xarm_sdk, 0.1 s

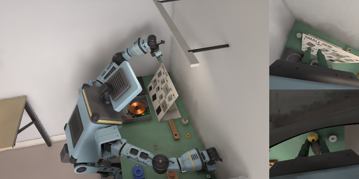R 617 -541 30, 6 15 -99, -21 -96 -16, 32. L 663 270 352, 29 -1 -96, 0 -100 1, 22. Base. Camera 19 -1092 1454, 21 70 -68, 93 -35 -8
right.set_servo_cartesian([617.4, -541.3, 30.0, -171.0, -1.5, -12.7])
right.set_gripper_position(244)
left.set_servo_cartesian([663.3, 270.0, 352.1, 179.2, -17.1, 0.2])
left.set_gripper_position(170)
base.move(0.0, 0.0, 0.0)

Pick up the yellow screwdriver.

right.set_servo_cartesian([611.7, -534.6, 60.8, -172.4, -6.7, -12.6])
right.set_gripper_position(223)
left.set_servo_cartesian([662.7, 270.0, 352.5, 179.2, -17.1, 0.2])
